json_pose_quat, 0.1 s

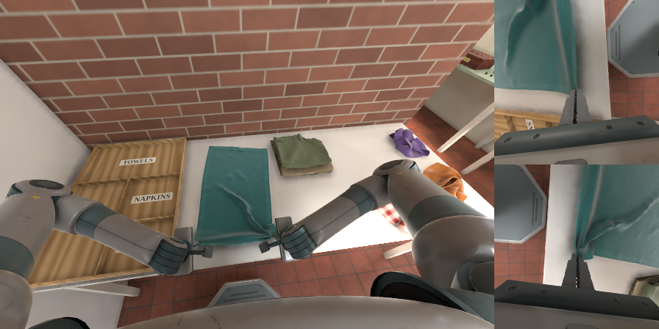R 346 -154 838, 35 2 -94, 94 1 35, 3. L 345 170 842, 34 0 -94, -94 -1 -34, 3. Base. Head -7 51. Camera 131 -9 1571, 63 -7 -78, -11 -99 0
{"right": {"position": [0.346, -0.154, 0.838], "rotation": [0.122, 0.690, 0.701, 0.131], "gripper": 0.003}, "left": {"position": [0.345, 0.170, 0.842], "rotation": [0.122, -0.700, 0.693, -0.124], "gripper": 0.003}, "base": [0.000, 0.000, 0.000], "head": [-0.114, 0.884]}

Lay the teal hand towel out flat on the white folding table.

{"right": {"position": [0.334, -0.155, 0.827], "rotation": [0.122, 0.691, 0.701, 0.126], "gripper": 0.002}, "left": {"position": [0.334, 0.171, 0.829], "rotation": [0.123, -0.700, 0.693, -0.122], "gripper": 0.001}}
